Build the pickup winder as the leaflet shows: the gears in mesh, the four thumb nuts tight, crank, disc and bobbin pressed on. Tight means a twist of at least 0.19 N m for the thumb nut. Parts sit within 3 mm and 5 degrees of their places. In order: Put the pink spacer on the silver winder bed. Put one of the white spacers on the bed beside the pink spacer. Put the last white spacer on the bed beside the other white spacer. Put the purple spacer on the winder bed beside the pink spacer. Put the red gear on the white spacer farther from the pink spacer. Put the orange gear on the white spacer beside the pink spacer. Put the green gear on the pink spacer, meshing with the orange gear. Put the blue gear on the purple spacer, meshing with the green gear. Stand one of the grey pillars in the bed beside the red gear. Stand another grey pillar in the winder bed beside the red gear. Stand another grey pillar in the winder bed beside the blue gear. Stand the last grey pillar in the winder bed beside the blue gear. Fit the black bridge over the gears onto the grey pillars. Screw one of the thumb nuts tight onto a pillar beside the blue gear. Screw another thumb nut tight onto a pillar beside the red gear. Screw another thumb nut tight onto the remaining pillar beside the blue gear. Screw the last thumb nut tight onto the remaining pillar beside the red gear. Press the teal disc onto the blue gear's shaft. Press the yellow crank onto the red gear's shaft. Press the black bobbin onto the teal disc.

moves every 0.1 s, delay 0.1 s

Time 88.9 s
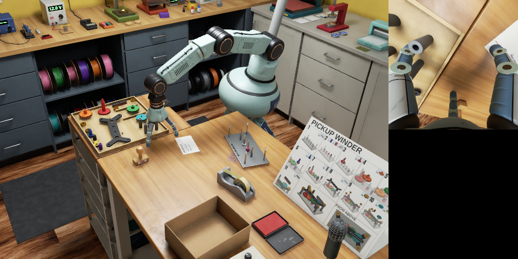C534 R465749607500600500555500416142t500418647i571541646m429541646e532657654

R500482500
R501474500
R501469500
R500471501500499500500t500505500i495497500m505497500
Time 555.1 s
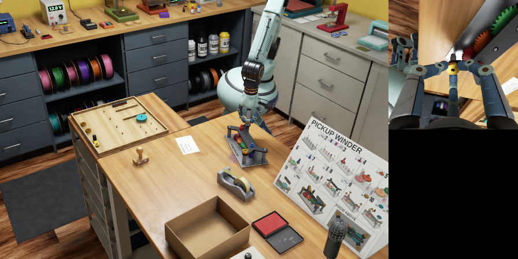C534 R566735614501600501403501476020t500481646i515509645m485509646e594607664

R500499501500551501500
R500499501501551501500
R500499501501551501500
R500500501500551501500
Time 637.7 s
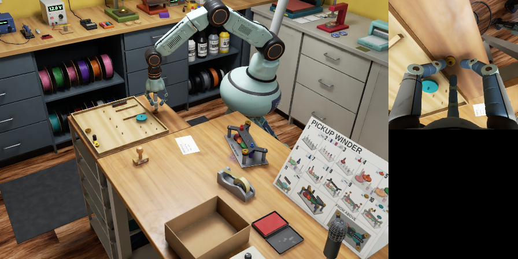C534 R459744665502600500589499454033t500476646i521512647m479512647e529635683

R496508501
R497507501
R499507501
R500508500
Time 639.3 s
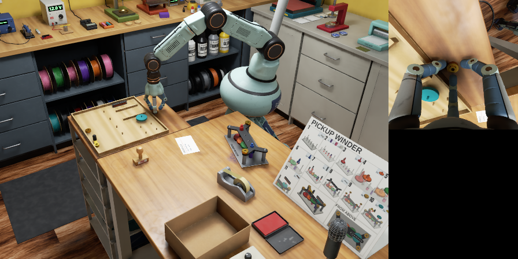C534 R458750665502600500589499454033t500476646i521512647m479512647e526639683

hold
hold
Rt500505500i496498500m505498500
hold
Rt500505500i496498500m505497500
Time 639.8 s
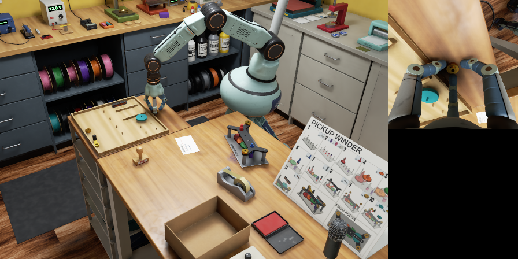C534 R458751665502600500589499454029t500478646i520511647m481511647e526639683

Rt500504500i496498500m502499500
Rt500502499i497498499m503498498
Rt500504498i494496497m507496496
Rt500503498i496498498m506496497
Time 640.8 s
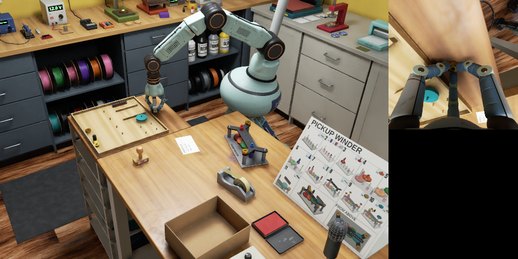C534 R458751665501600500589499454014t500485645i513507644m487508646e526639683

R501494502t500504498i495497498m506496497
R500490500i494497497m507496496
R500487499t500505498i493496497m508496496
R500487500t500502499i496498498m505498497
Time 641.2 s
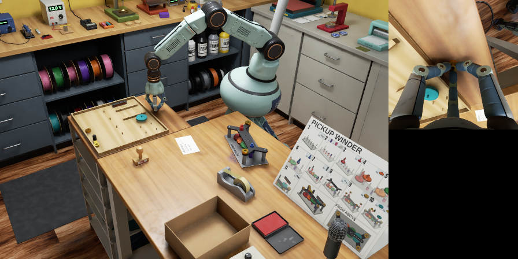C534 R458747666502600500589499454012t500486645i513507645m488506645e528636684

R500491501
Rt500501500i497499498m504498498
Rt500501500
hold
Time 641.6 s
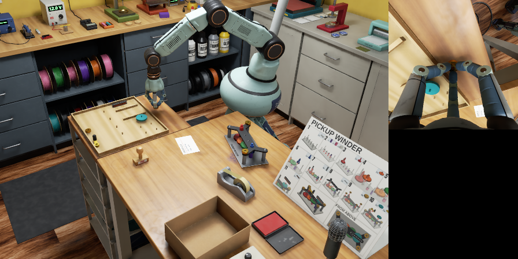C534 R458744666502600500589499454012t500486645i513507645m488507645e528635684

hold
R500499500i497499499m503499498
Rt500501499
Ri498499499
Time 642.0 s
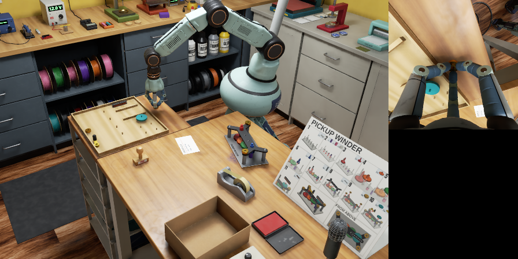C534 R458744666502600500589499454012t500486645i513507645m488507645e528635684

Rt500497502i502502502m496502502
hold
Ri503502502
R502499499t500488500i511506501m489506501
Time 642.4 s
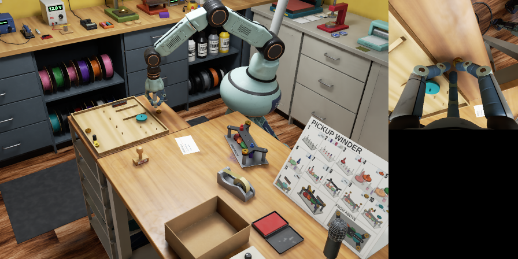C534 R458744666502600500589499454014t500484646i513508646m487507645e528635684

R505497499t500489500
R508495498t500490500i509505500m491505500
R508495498t500487500i513507500m487508500
R506496499t500489500
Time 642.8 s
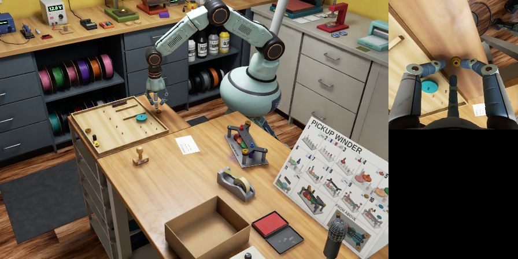C534 R460743665501600500589499454038t500472647i523513647m477513646e531632684

hold
R501500500
Ri501501500
hold
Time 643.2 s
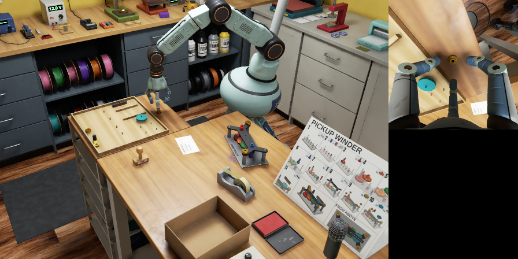C534 R462742665501600500589499454060t500462647i533519647m467519646e531632683

Rt500497501i502502501m498501501
Rt500487503i511507503m489506503
Rt500472503i525514503m475514503
Rt500466500i529516500m468519500
Rt500469497i528516497m473516497
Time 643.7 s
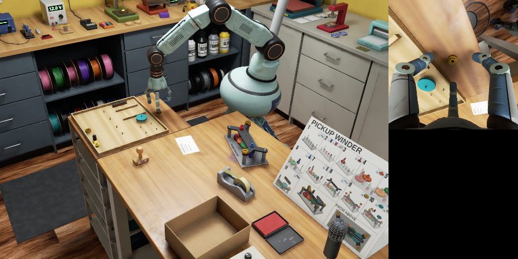C534 R462742665502600500589499454111t500436650i554531650m445532650e531632683

Rt500483497i517510496
Rt500492498m493504498
Rt500497499
Rt500499500
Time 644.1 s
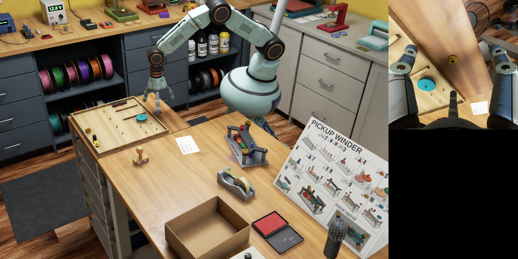C534 R462742665502600500589499454142t500418647i571541647m429541647e531632683

Rt500507500i496497500m504497500
R500501500t500506500i495497500
R500503500t500511499i490494500m510494499
R500504500t500509500i490494500m509495500
R500505500t500509500i490494500m509495500
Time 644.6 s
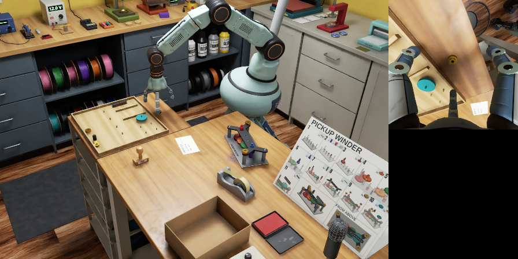C534 R462743665502600500589498454129t500428647i563536647m437536647e531632683

R500505500t500506500i490495500m510494500
R500504500t500505500i490495500m510495500
R500504500t500505500i490494500m510495500
R500505501t500507500i490494500m510494500
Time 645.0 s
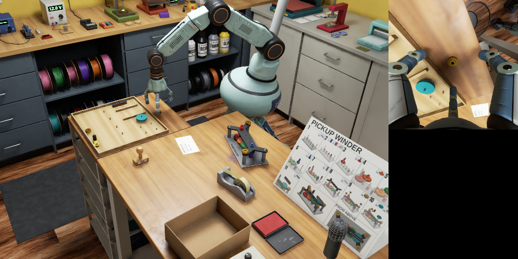C534 R462745665502600500589499454105t500436647i550529647m449530647e530633683

R500507501t500508500i490494500m510494500
R500508500t500508500i490494497m510494499
R500508500t500508500i490494493m510494494
R500506500t500509500i490494489m510494490
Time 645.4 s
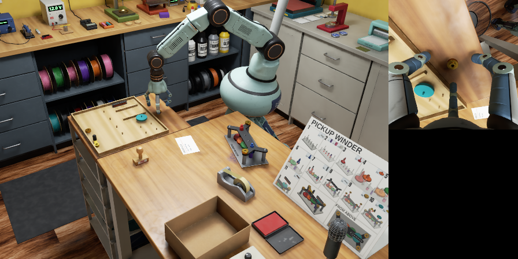C534 R462747665502600500589498454083t500444647i540523646m459524647e529634683

R500503500t500508500i490494489m511494488
Rt500511494i490495492m510494491
Rt500512489i497498496m508495495
Rt500512488i498499499m502499498
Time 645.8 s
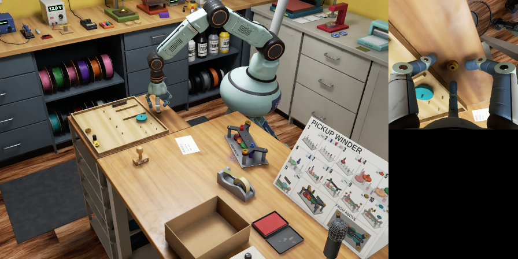C534 R462749665502600500589498454055t500456646i527515634m473516634e529635683

Rt500512491i498499500m502499499
Rt500509495
Rt500502502i498499499m503498499
Rt500497503i495497497m506496497
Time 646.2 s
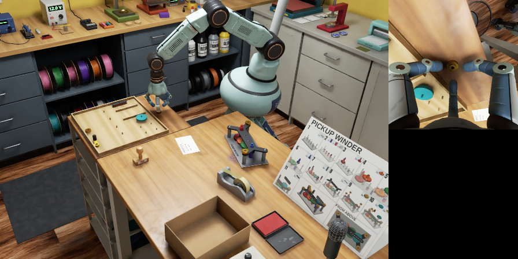C534 R462749665502600500589499454039t500472633i524514633m477513632e529635683

Rt500497500i499499500m501500500
Rt500502497i500500501m499501501
R500502500t500505497
R500505500
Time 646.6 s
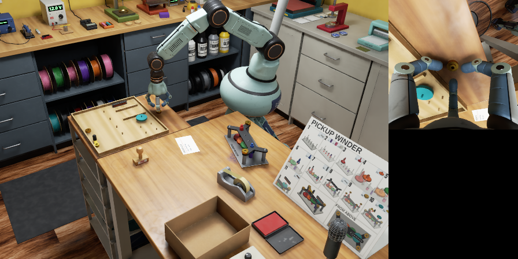C534 R462749665502600500589499454037t500470634i522512632m479512632e529635683

R500507500
R499507500
R499507500
R500506501
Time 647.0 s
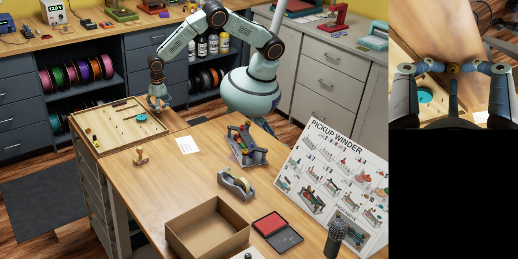C534 R461752665502600500589499454035t500474632i522513632m478513632e528637682

R500506501
R500506501
R500504500
R500502500
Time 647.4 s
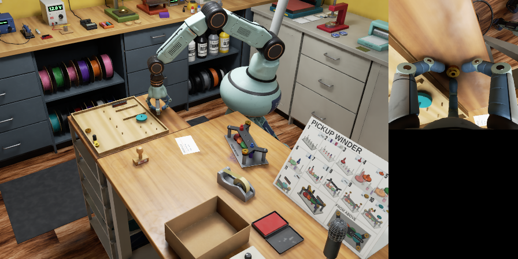C534 R461754666502600500589498454035t500474632i522513632m478513632e527638682

hold
R500500500
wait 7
Rt500505500i496498500m504498500
hold
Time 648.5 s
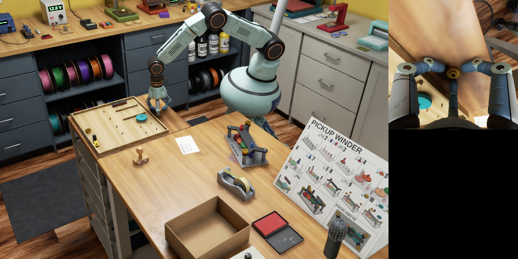C534 R461755666502600500589499454035t500474632i522513632m478513632e527638682

Ri496498500m504498500
Rt500503500i496497500m504497500
Rt500503500i496497500m504497500
Rt500503500i496497500m504497500
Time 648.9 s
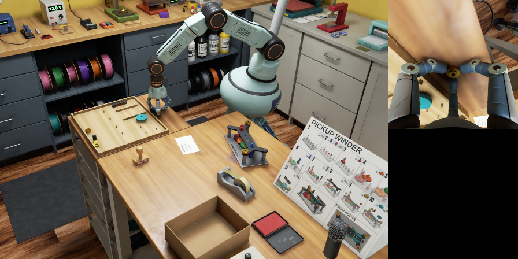C534 R461755665502600500589499454024t500480632i517510633m483510633e527638682

Rt500504500i495498500m501500500
R500501500t500500499i498499498m502499498
Rt500502498i495498497m505497497
R500501499m505497497
Rt500501499i497499498m503498498
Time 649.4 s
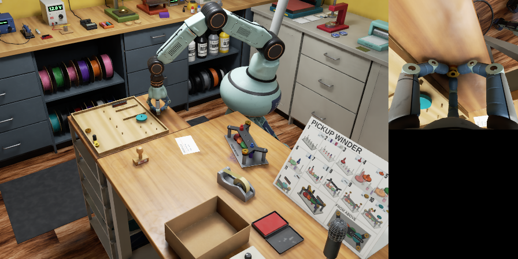C534 R461755665502600500589499454020t500481632i515509632m484509632e527638682

hold
hold
R500497500m503499499
R499493500
Ri498499499m502499499
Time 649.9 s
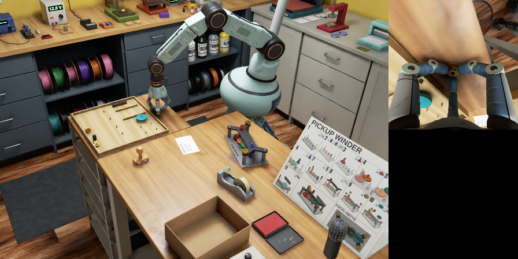C534 R461754665502600500589498454020t500481632i515509632m485508632e527638682

R500498500
Ri498498499
hold
hold
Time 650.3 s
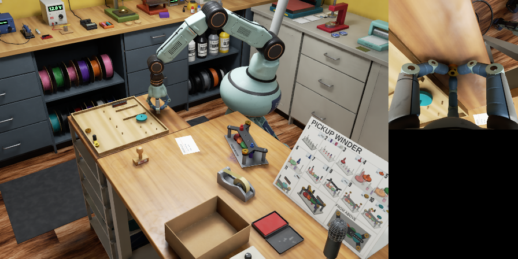C534 R461753665502600500589499454020t500481632i515508632m485508632e527637682

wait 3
Ri499498499
hold
hold
R500498500
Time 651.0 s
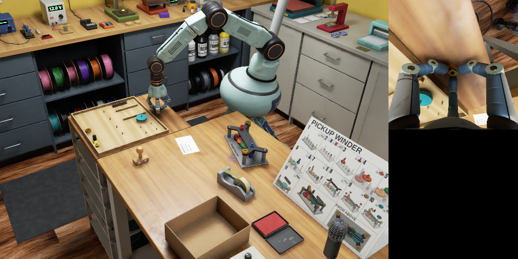C534 R461753665502600500589499454020t500481632i515508632m485508632e527637682

R500495500
R500492500
R500490500
R501488500
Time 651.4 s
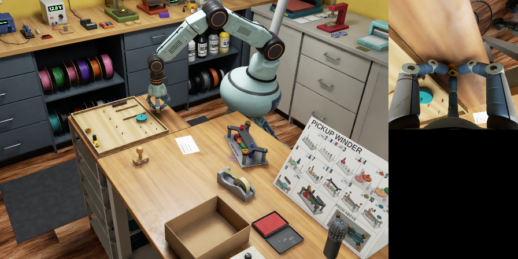C534 R461751665501600500589499454020t500481632i515508632m485508632e528636683

R499488500500501500500
R491490501500505500500
R482492503500508499500
R478493504500510499500
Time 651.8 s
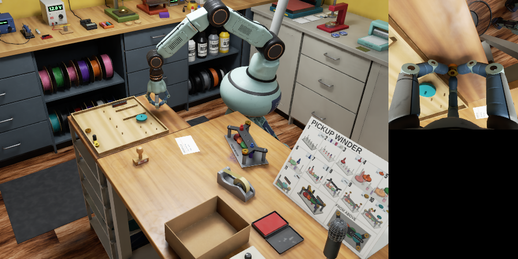C534 R460746665501600500587499451020t500481632i515508632m485508632e529635683

R478493504501510501500
R478495504504509504500
R479498503506509506500
R480500502508508507500t500502499i497498499m502498499
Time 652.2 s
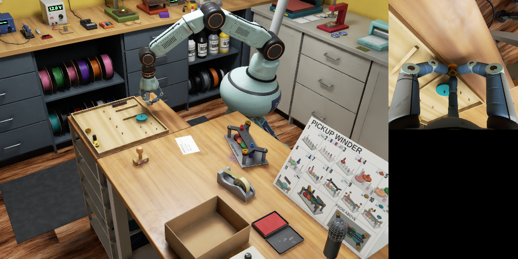C534 R450743667500600502579501439020t500481632i515508632m485508632e525640685

R481501502508508508500i498498499
R480501502508508508500
R480500501508508508500
R479501502508508508500i498498498
